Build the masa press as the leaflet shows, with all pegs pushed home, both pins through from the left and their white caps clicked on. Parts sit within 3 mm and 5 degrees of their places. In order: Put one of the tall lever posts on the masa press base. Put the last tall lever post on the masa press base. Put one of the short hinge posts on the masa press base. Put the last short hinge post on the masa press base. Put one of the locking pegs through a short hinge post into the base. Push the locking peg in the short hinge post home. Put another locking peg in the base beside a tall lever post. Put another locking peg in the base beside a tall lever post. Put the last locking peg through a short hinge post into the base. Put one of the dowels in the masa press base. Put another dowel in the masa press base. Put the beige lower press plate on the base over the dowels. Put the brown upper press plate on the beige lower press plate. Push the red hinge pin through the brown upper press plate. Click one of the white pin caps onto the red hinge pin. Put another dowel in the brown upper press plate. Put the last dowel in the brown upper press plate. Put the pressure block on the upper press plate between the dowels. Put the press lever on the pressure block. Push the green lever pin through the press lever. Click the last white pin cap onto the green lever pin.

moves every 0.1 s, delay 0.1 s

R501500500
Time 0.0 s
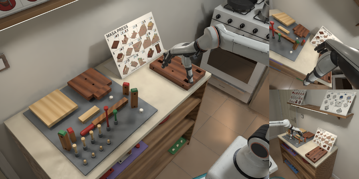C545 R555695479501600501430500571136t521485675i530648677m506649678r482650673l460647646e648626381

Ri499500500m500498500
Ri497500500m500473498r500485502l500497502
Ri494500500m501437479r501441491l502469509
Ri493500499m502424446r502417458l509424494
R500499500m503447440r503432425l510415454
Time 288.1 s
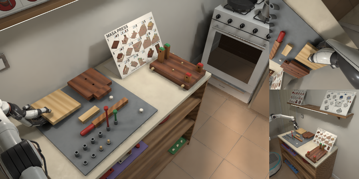C545 R388738460557521580486598485045t544578666i529648674m506641678r480640673l470554577e418666342

Rt501492504r503495501
Rt501498501i501495502m500495500r504496500
Rt501495502i501493502r503499499
Rt500497501i501493502r501503498
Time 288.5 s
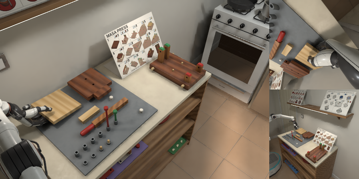C545 R389738460557521580486598485047t545572669i530643676m506638678r484637674l470554577e418666342

Rt497499500i500493501r499503498
Rt491502500i500493501m500498500r498500499
Rt490502500i500493501r498498500
Rt490502500i500494501m500497500r499498501
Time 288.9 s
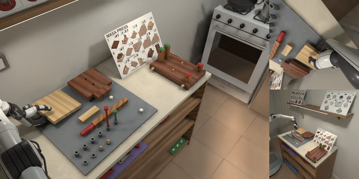C545 R389738460557521580486598485043t537571670i530635677m506636678r483639672l470554577e418666342

Rt491501500i500494501m500499500
Rt492501499i499494501m500501500
Rt494501500i499495501
hold
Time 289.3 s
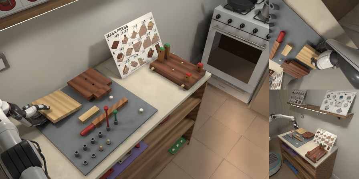C545 R389738460557521580486598485038t526573670i529630678m506636678r482638673l470554577e418665342

Ri500498500
Rt499500500i500499500
Rt499499500i501501499
R502501497501502498500i501503499
R502504494502504497500i501503499
R502505493502505497500i501502500
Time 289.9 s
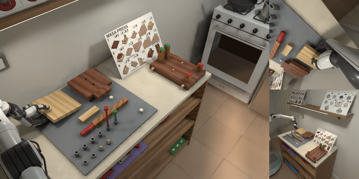C545 R389738459559519579487598486040t525572670i530632677m506636678r482638673l470554577e417667343

R504503494502505497500i500500501
R505500498501503498500i499496502
R504500501i498494502
R503500502i498491501m500501500
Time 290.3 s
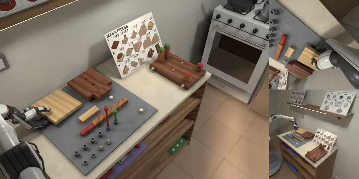C545 R390739458563516576489599488040t524572670i530632679m506636678r482638673l470554577e416669343

Ri499493500
Ri500499499
Ri501504498m500502500
R502499500i502506498m500503500
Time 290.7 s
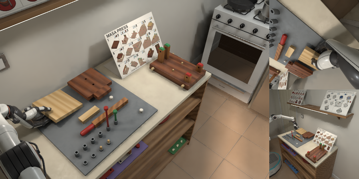C545 R391740458563516576489599488038t524572670i529627678m506636678r482638673l470554577e416669343

R503499501496500503500i503508498m500504500
R504499503493500506500i503507500m500505500
R505499504492500508500i501500501
R504500504492500507500i498495502
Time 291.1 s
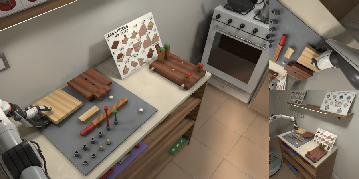C545 R392740459562524574484597482044t524572670i532638677m506637678r482638673l470554577e419668345

R503500503495500504500i496493502m500502499
R502500501i495492502m499500499
R501499500500500500500i496492501m499498498
Ri499494500m499498499
